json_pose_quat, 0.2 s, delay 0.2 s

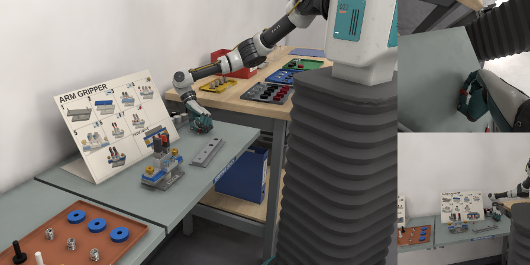R 263 -492 1, 33 26 -91, -62 78 0, 2, tips 18 34 105, 20 59 106, 7 44 72, -10 40 64, -21 39 57. Base. Camera 930 639 591, -46 -79 -41, -86 51 -1
{"arm": {"position": [0.263, -0.492, 0.001], "rotation": [0.204, -0.322, 0.922, 0.071], "gripper": 0.002, "thumb": [0.018, 0.034, 0.105], "index": [0.020, 0.059, 0.106], "middle": [0.007, 0.044, 0.072], "ring": [-0.010, 0.040, 0.064], "little": [-0.021, 0.039, 0.057]}, "base": [0.000, 0.000, 0.000]}

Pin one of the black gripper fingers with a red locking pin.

{"arm": {"position": [0.270, -0.488, 0.027], "rotation": [0.208, -0.309, 0.926, 0.058], "gripper": 0.000, "thumb": [0.018, 0.038, 0.104], "index": [0.019, 0.054, 0.106], "middle": [0.007, 0.044, 0.067], "ring": [-0.010, 0.040, 0.059], "little": [-0.020, 0.040, 0.054]}}
